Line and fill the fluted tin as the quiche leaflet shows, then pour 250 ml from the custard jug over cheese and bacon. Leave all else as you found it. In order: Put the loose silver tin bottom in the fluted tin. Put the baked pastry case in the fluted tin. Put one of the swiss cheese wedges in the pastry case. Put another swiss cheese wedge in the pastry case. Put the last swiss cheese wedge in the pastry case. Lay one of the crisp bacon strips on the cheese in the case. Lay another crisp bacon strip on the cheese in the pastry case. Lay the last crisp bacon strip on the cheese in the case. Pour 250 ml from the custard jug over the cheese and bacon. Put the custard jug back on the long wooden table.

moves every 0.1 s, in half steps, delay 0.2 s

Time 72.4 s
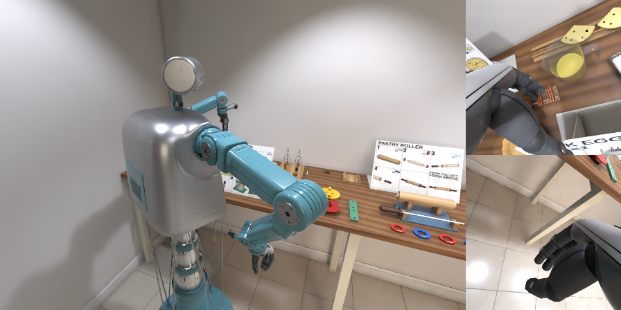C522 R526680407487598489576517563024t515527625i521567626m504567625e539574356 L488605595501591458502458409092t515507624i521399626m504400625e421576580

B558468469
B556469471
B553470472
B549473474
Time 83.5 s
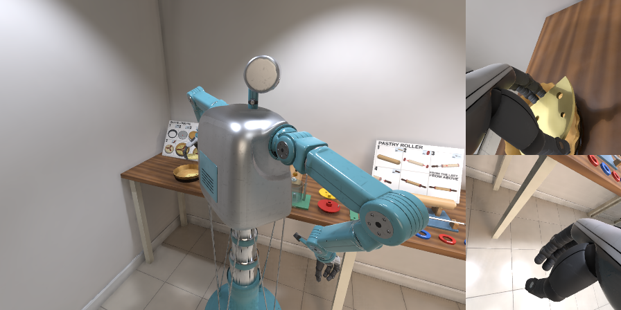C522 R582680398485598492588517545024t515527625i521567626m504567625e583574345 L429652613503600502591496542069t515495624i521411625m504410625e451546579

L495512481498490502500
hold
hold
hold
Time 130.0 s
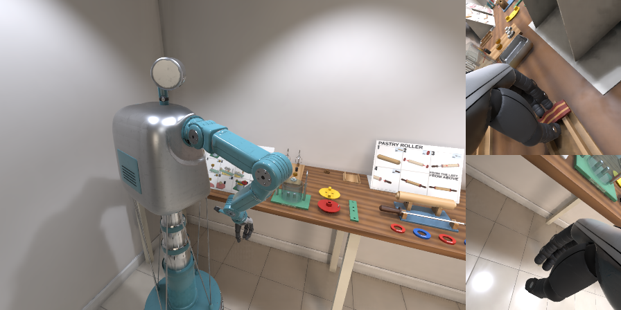C522 R510680448488598487567518572024t515527625i521567626m504567625e529574399 L477672620500600500409500541022t515472625i521435626m504435625e403601593

Lt501487497i499506498m500502499
hold
Li500508498m500504499
hold
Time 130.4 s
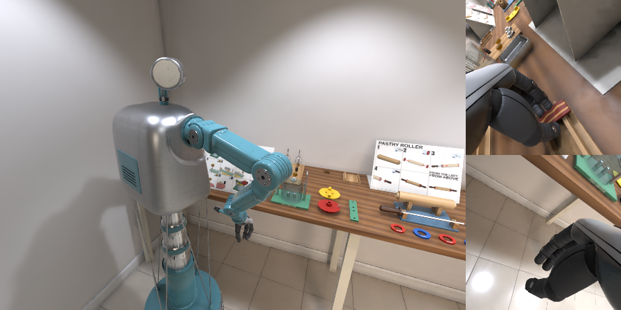C522 R510680448488598487567518572024t515527625i521567626m504567625e529574399 L477672620500600500409500541020t515471624i521436625m504435625e403601593

hold
hold
L500496500
L500478500
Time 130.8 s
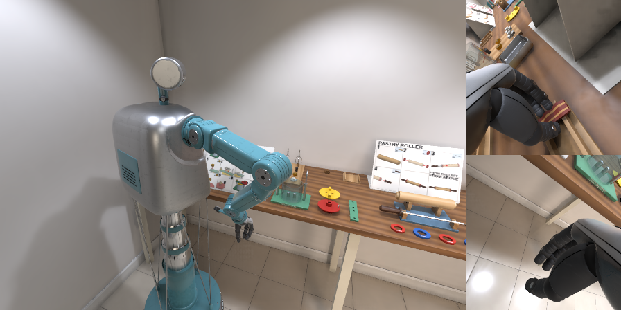C522 R510680448488598487567518572024t515527625i521567626m504567625e529574399 L477672620500600500409500541019t515470624i521436625m504436625e403601593

L500460500
L500454500
L500460500
L500474500
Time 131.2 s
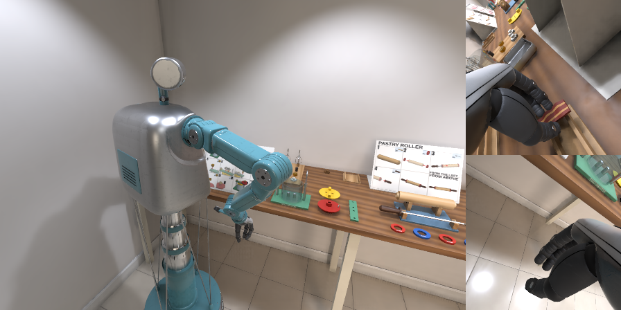C522 R510680448488598487567517572024t515527625i521567626m504567625e529574399 L477666620500600500409500541019t515470624i521436625m504436625e401600594

hold
hold
hold
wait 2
L502500498
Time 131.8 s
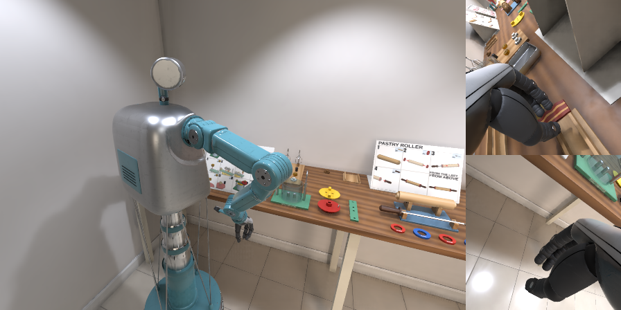C522 R510680448488598487567518572024t515527625i521567626m504567625e529574399 L477662620500600500409500541019t515470624i521436625m504436625e398598596

hold
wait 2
L492482497500506500500e489486508
L483462493500514500500
L467440489500522500500
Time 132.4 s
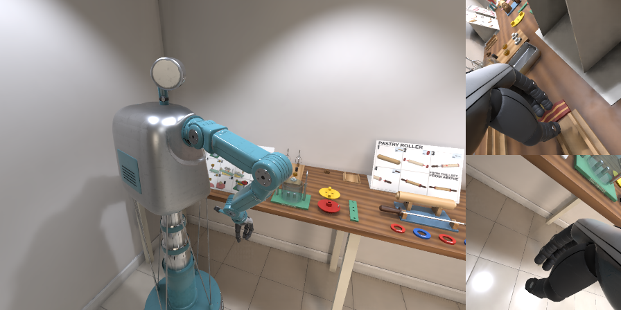C522 R510680448488598487567518572024t515527625i521567626m504567625e529574399 L477662620500600500409500541019t515470624i521436625m504436625e398598596

L452424483500530500500
L435424476500536500500
L423436470500538500500
L412452467498538500500
